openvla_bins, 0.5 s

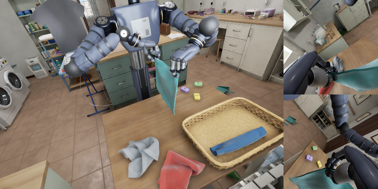R 76 -200 765, 42 82 39, 87 -49 9, 0, tips 16 40 124, 25 56 125, 7 55 125, -10 43 56, -22 42 51. L 153 -88 592, -4 85 53, 90 -20 38, 0, tips 17 -40 125, 26 -50 126, 6 -45 123, -10 -43 56, -22 -42 51. Base. Camera 584, -15 -79 -59

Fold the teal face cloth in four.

128 128 128 128 128 128 0 128 128 128 128 128 128 128 128 128 128 128 128 128 128 128 128 128 128 128 128 128 0 128 128 128 128 128 128 128 128 128 128 128 128 128 128 128 128 128 128
